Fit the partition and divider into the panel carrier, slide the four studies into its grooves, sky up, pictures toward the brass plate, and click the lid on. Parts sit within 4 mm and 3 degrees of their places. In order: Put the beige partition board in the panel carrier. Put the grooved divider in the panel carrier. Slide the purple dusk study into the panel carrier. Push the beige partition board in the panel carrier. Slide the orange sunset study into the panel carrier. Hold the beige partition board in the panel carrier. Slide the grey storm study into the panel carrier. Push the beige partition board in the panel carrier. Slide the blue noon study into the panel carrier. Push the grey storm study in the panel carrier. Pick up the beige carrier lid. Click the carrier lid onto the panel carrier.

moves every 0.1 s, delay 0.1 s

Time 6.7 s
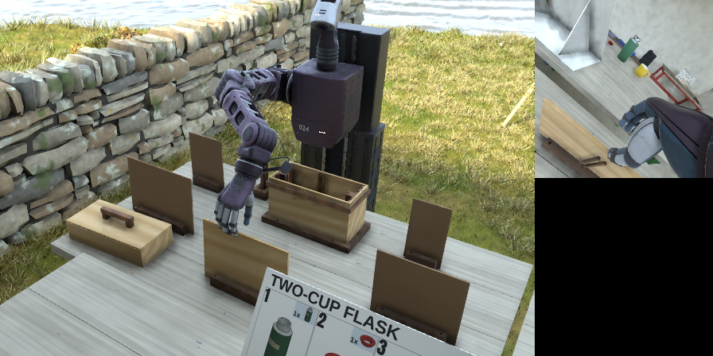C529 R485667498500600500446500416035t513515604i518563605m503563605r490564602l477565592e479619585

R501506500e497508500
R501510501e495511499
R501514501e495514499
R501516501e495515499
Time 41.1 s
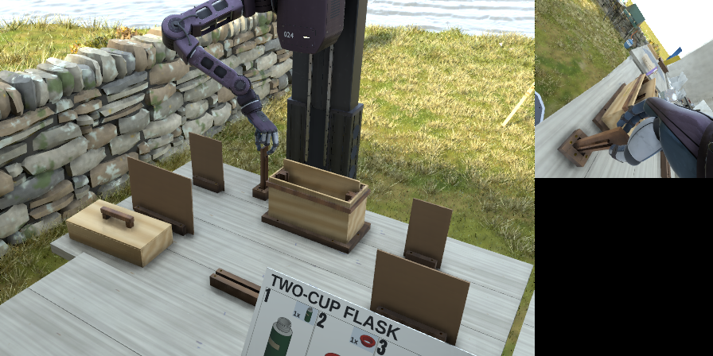C529 R501678620491599486584500446026t513520604i520559605m505559605r492534556l482533550e431602662

R501500500t500505500i500495500m500495500
hold
Rt500505500i500495500m500495500
Rt500504500i500495500m500495500
Rt500504500i500495500m500495500
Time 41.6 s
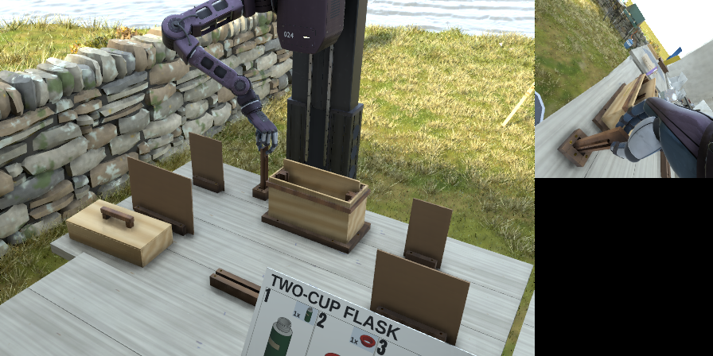C529 R501678620491599486584500446016t513525605i520553605m505553605r492534556l482533550e431602662

Rt500504500i500495500m500495500
Rt500505500i500495500m500495500
Rt500505500i500495500m500495500
Rt500500499i499494500m500495500
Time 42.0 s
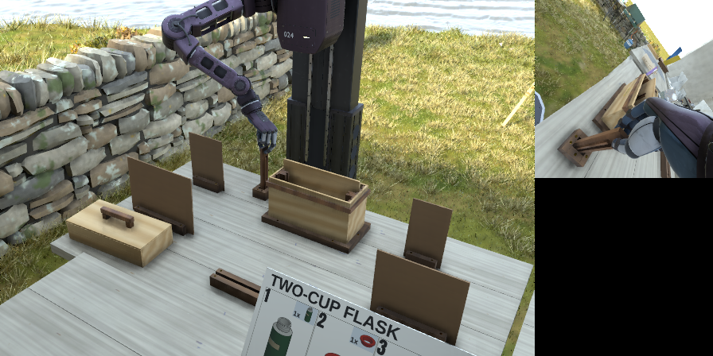C529 R501678620491599486584500446005t513529605i521547606m505547606r492534556l482533550e431602662

Rt502518493i498492497m499492496r500500499l500500499
Rt505535481i496484491m499486490r500500497l501500498
Rt508545468i495479486m498481485
Rt507542469r500500497l501500498
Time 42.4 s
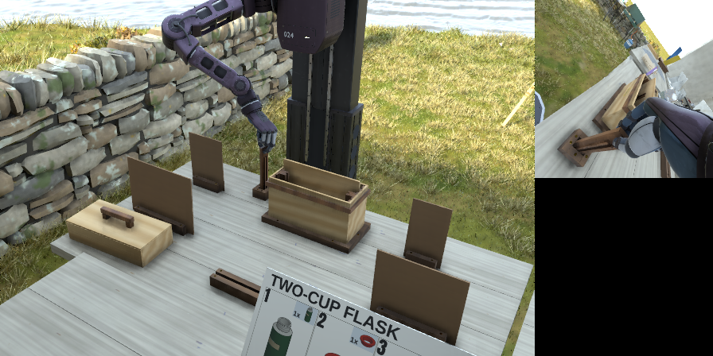C529 R501678620491599486584500446001t513532604i517547606m504545605r492534554l482533549e431602662

Rt507541471i497475486m499480487l500500498
Rr500500498l500500498
Rr500500498l500500498
hold
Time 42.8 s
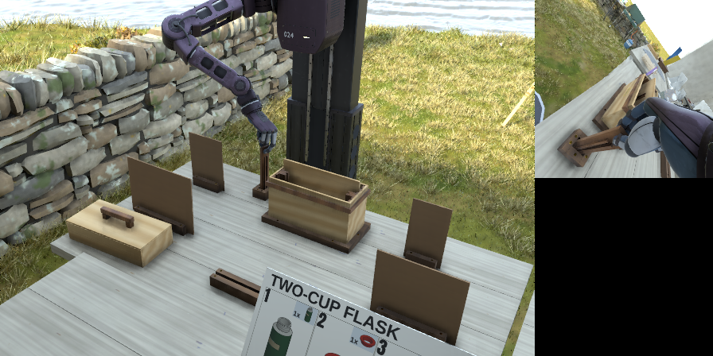C529 R501678620491599486584500446001t514533604i520547606m505545605r492533551l482533546e432602662

Rt505540471r500500498l500501498
R501498500
R501496500
R501493500r500501499l500501499
R501490500
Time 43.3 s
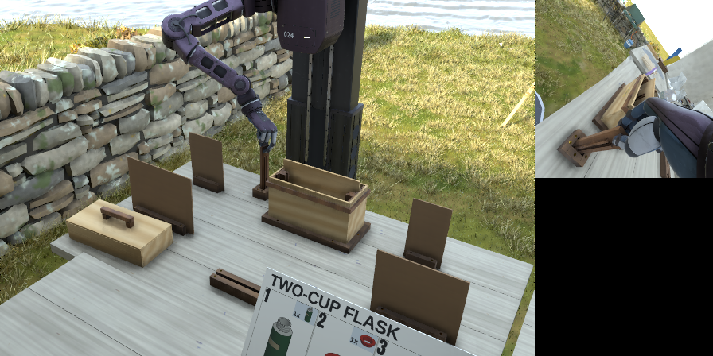C529 R501677620491599486584500446001t514533604i520547606m505545605r492533549l482534544e431601662

R501487500
R501484501
R501480501t504540471r499501499l500500499
R501477500
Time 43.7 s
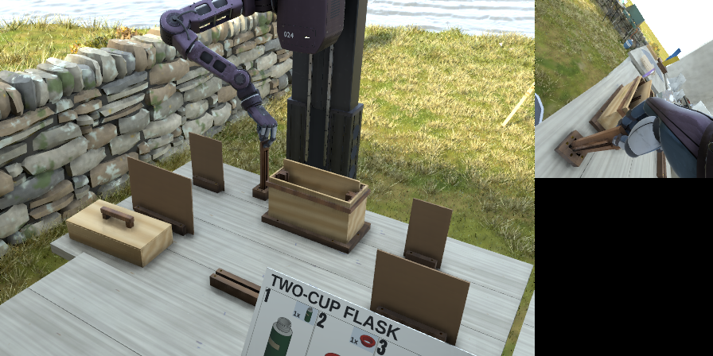C529 R500672620491599486584500446001t514533604i520547606m505545605r492534548l482535543e430597662

R501474500
R501471499
R501467499
R501464499
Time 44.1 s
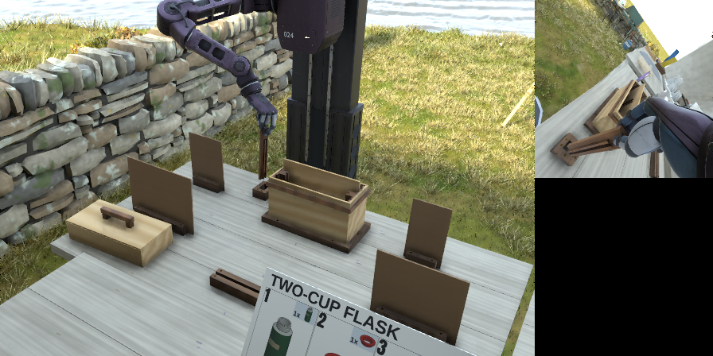C529 R500662620491599486584500446001t513533604i520547605m505546605r491535547l482535543e429589661

R503463499
R505463498e503463497
R508467496
R512472493
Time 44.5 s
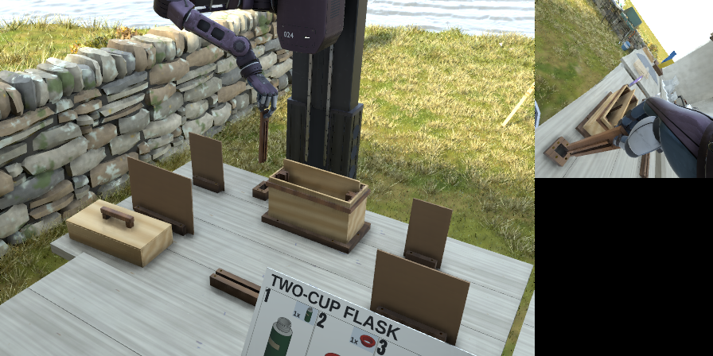C529 R501647619491599486584500446001t513533604i520547605m505546605r491535547l482535543e429575661

R517478489
R520483486
R525489482
R529494480t505539472i494476486m498479485r500501499
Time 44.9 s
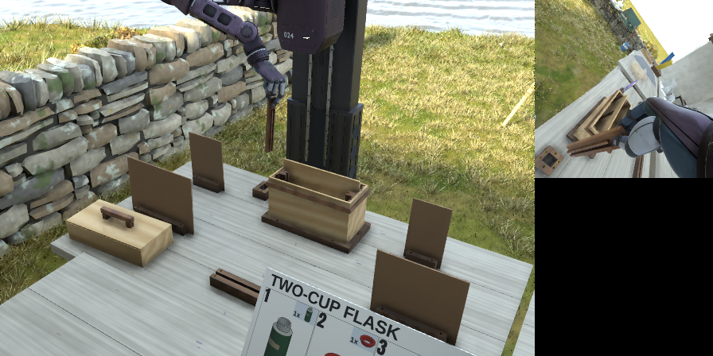C529 R507637615491599486584500446001t513533604i520546605m505546605r491535547l482535543e434566655

R532497479
R533498478
R533498477
R532499478e528500476
